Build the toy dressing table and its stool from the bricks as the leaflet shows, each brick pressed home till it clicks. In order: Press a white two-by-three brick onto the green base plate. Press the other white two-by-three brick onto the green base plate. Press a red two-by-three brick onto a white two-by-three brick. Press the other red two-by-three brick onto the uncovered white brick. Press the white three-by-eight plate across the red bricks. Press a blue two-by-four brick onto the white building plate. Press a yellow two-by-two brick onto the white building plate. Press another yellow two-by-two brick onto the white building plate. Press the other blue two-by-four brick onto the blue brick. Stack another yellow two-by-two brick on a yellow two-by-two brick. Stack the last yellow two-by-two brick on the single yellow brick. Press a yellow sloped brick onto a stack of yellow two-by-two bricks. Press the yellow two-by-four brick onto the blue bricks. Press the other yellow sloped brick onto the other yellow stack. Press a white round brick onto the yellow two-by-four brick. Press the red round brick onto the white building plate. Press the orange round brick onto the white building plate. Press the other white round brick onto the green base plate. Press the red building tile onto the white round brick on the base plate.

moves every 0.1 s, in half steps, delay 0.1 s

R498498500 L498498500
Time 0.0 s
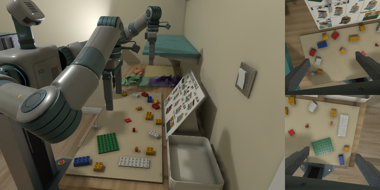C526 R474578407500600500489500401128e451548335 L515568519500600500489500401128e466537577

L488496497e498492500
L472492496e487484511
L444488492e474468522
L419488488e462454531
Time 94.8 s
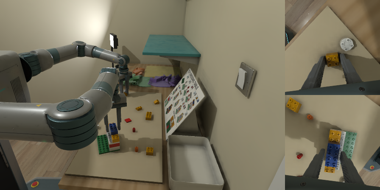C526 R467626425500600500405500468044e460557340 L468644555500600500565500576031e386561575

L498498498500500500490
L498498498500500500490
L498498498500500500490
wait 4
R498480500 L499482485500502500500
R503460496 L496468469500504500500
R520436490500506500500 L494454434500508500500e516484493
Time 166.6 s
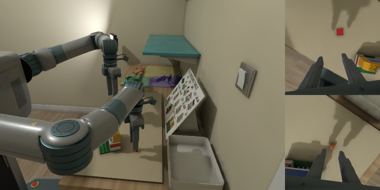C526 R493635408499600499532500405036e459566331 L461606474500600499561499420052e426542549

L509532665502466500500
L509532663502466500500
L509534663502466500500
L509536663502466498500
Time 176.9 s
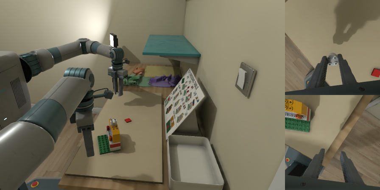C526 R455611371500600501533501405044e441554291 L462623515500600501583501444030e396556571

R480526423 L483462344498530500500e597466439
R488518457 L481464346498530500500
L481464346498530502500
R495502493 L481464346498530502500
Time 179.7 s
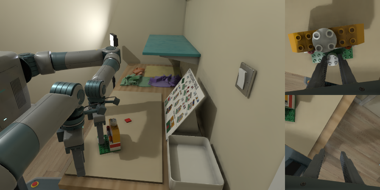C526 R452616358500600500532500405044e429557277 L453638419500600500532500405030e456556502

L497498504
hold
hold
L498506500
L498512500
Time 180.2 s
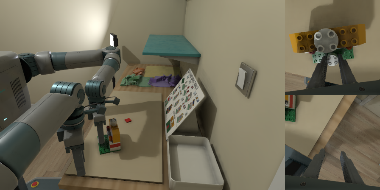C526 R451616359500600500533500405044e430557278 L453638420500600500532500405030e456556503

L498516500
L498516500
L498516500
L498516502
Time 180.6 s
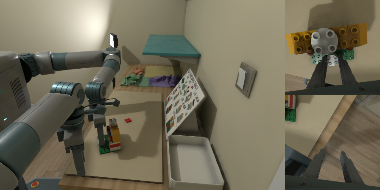C526 R451616359500600500533500405044e430557278 L453640419500600501532501405030e456558502

L498522502
L498526502
hold
hold
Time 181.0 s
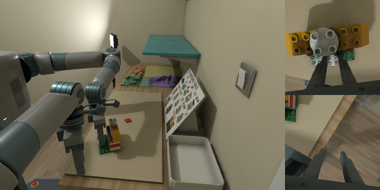C526 R451616359500600500533500405044e430557278 L453641419500600501532500405030e456559502

hold
L498512502
L498502502
L498498502
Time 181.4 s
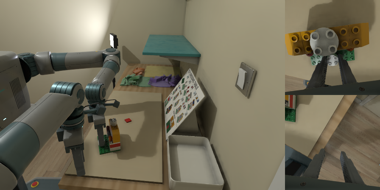C526 R451616359500600500533500405044e430558278 L453641419500600500532500405030e456559502

L498498502500500500515
L498498500500500500514
hold
hold
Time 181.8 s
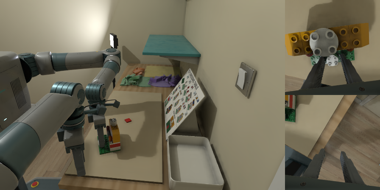C526 R451616359500600500533500405044e430557278 L453641419500600500532500405044e456559502

L498498502
hold
L498496502
L498478502
L499454504498500500500
L504416511
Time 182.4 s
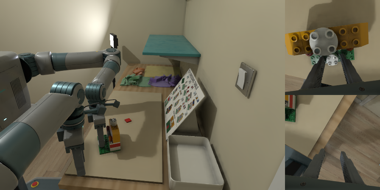C526 R451616359500600500533500405044e430557277 L453640419500600500532500405044e456557503

L507386518498498500500
L510362524e480414531
L516352536500496500508e473408536
L529368559500494500500
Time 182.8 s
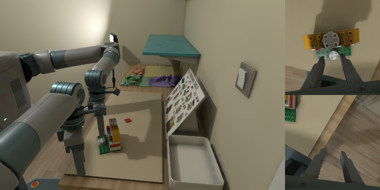C526 R451616359500600500533500405044e430557277 L455621422501600499533499406044e453544508

L544396588502488500500
R500498502 L559442615502486500500
L566484631500484500500
L568530633500484500500e454536599
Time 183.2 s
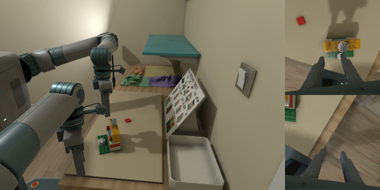C526 R451616359500600500533500405044e430558278 L462606436501600500539500408052e445539522

L565564627500484500500e459552588
L559592615502486500500e463560576
L553610604502488500500e467566565
L547614593502488498500
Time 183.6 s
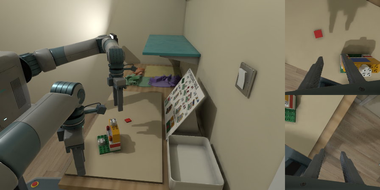C526 R452616359500600500532500405044e430558277 L472614454500600499546499411052e440546533

L541606581500490498500
L531586563500492498500
L520562545
L510534524
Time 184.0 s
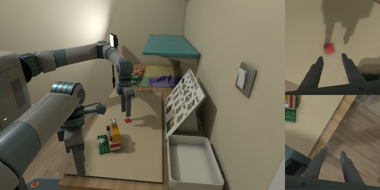C526 R452616359500600500533500405044e430557277 L479632468500600499551500414052e435556541

hold
L500504502
hold
hold
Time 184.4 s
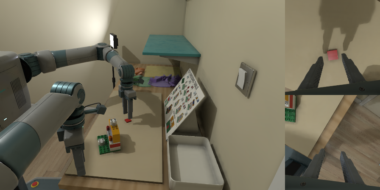C526 R452616359500600500533500405044e430557277 L481636471500600500552500415052e434558542

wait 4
L498496498
hold
hold
hold
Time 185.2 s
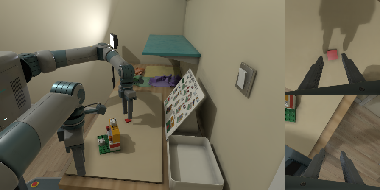C526 R452616359500600500533500405044e430558278 L481636471500600500552500415052e435558542

L498520500
L500538500
L500544502
L500534502
L498520500
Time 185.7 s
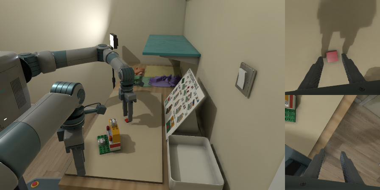C526 R452616359500600500533500405044e430558278 L481642471500600500552500415052e435562542

L498510500
L498504500
L498502500500498500460
L498500500500498500460
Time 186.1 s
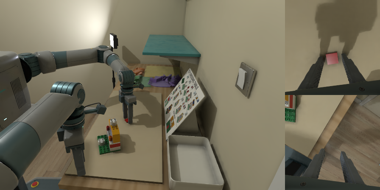C526 R452616359500600500533500405044e430557278 L481644471500600500552500415052e435562542

L498498500500500500463
hold
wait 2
L495478495
L490456488
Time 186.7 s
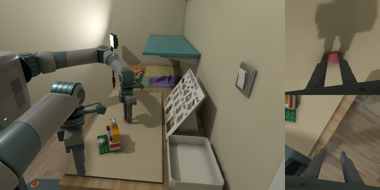C526 R452616359500600500533500405044e430558278 L481644471500600500552500415031e435563542

L482424468500504500500
L471400450500506500500e517446475
L462382432502510500500e523430464
L456372420500510500500
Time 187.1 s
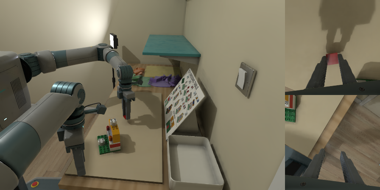C526 R452616359500600500533500405044e430557278 L479634467500600500551499414031e436558540

L450374413500512502500
L445380406500512502500
L438402390500514502500
L430430377500516500500e542444406
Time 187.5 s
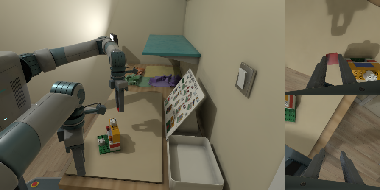C526 R452616359500600500533500405044e430557277 L471614453501600500545500411031e440545532

L424468367500516500500
L425504370500516500500
L437556392500514502500
L454602422498510502500
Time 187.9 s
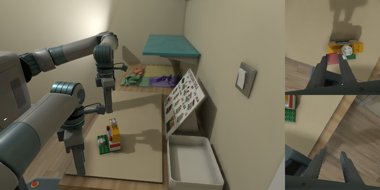C526 R451616359500600500533500405044e430558278 L460606432501600501537500407031e448538516

L469628449498508502500
L476630467e524580462
L483604481
L488574488
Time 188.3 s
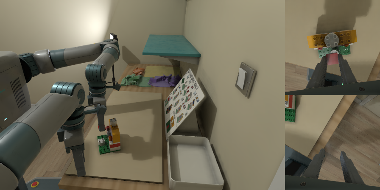C526 R452616359500600500533500405044e430558278 L454624421500600500532500405031e454548505

L493542495
hold
hold
hold
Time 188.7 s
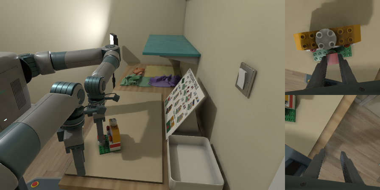C526 R452616359500600500533500405044e430558278 L453634419500600500532500405031e455554503

hold
hold
hold
L500498502
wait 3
L497502504496500497500
L497508504494500497500
L497510504494500497500
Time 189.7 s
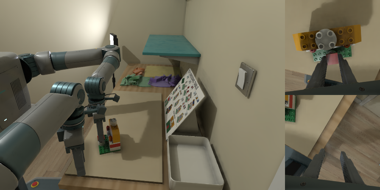C526 R452616359500600500533500405044e430558278 L453634419500600499532499405031e455554503

L497512504
L498510502
L498512502
L498514500
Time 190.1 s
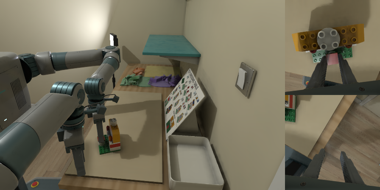C526 R452616359500600500533500405044e430558278 L453636419501600497532497405031e455556505

L498516502
L498522502
L498524502
L498522502
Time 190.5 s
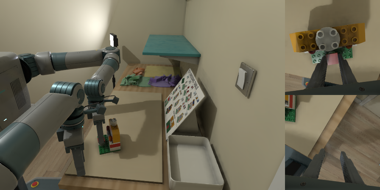C526 R451616359500600500533500405044e430558278 L453638419502600497532496405031e455558505

hold
hold
hold
L498510502
L498500502
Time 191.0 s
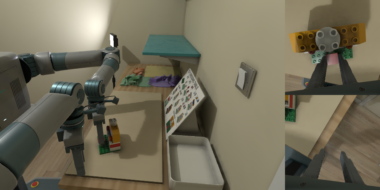C526 R451616359500600500533500405044e430558278 L453638419502600497532497405031e455558505

L498498502
L498498502500500500514
L498498502500500500513
hold
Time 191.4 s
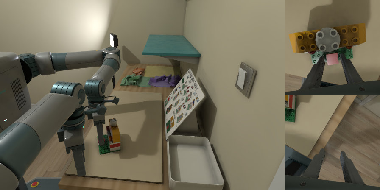C526 R452616359499600500533500405044e430558278 L453638419502600497532497405043e455558505

hold
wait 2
L498496502
L496482501504500501500
L493462503506500503500
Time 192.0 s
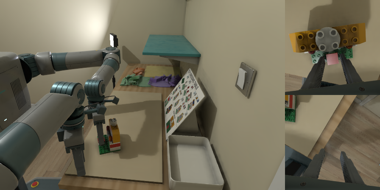C526 R452616359500600500533500405044e430558278 L453638419501600497532497405044e455558505

L488434500506500503500
L484410499
L478388496e493426495
L473376495500500500540e489416494
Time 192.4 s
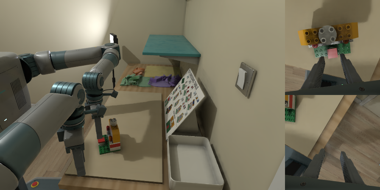C526 R452616359499600500533500405044e430558278 L451624419500600500532500405044e455548503

L469368492500500500540e485410491
L469368492500500500540e482412488
L471374492500500500516
L473388493
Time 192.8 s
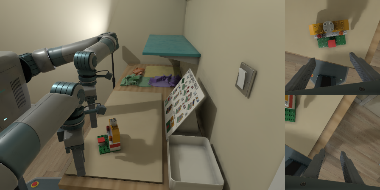C526 R452616359500600500533500405044e430558278 L446603417501600500532499405100e452533502

L478412496
L484438497
L490464500
hold
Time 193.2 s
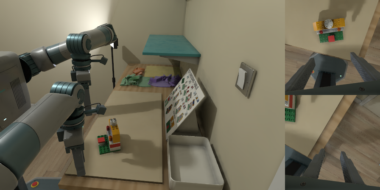C526 R451616359500600500533500405044e430558278 L444592416501600500532499405100e450527501

hold
L498498502
hold
hold
